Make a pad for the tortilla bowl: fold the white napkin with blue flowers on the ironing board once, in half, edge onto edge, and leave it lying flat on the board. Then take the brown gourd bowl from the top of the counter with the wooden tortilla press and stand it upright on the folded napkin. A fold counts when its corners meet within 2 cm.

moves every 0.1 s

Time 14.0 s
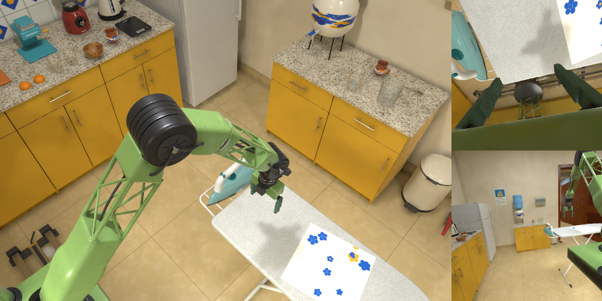C550 R535784429500600500571500429104e465639386

hold
B500496496
B500484486
B500469474
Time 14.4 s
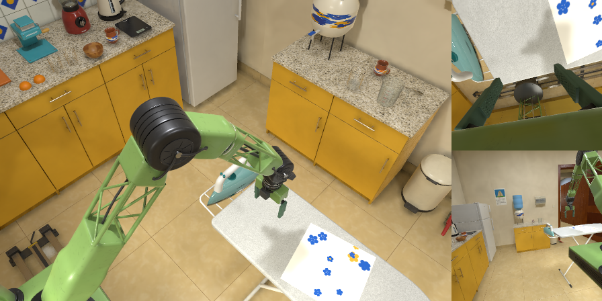C550 R541783421500600500569500428104e468639382

B501457463
B502450457
B504449457
B505454461
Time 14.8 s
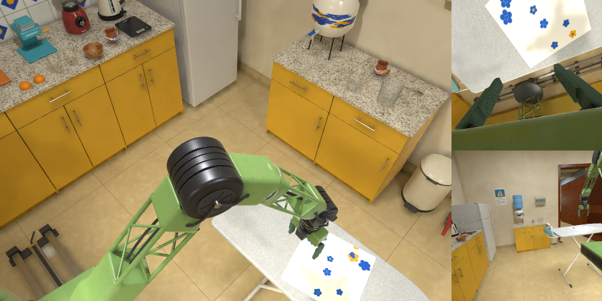C550 R565783387500600500560500420104e490639354

B505464468
B504477479
hold
hold
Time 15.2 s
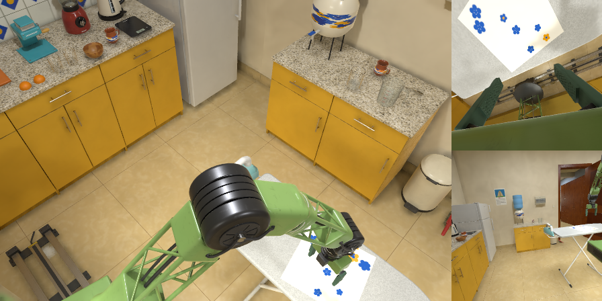C550 R579784366500600500555501416104e501639338

hold
hold
hold
hold
hold
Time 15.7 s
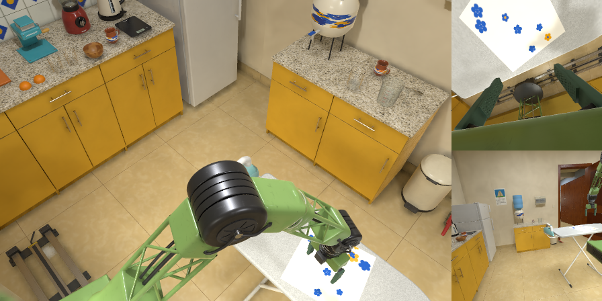C550 R578784367500600500555500416104e500639339

R502501500500500500493
R510506500500498500500
R520513501500495500481
R531520501501492501500
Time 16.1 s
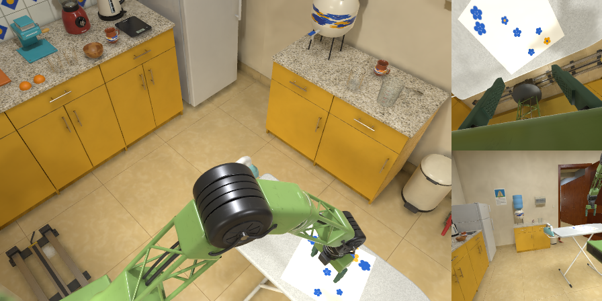C550 R583786367500600500558500418089e504642340

R538525501501490501483
R542527501501489500500
R542527502500489500482
R542527502500489500500
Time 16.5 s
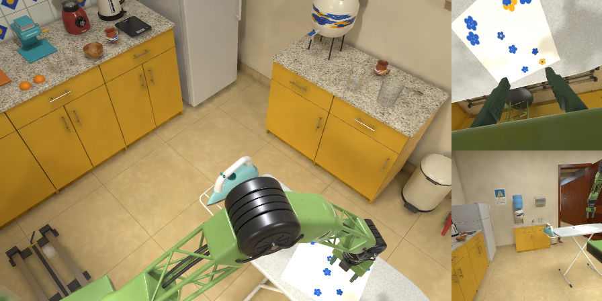C550 R600797368498600501570502429065e520657342

R543528502501489500482
R542527501501489500500
R540526501501490500488
R533522502501492500500
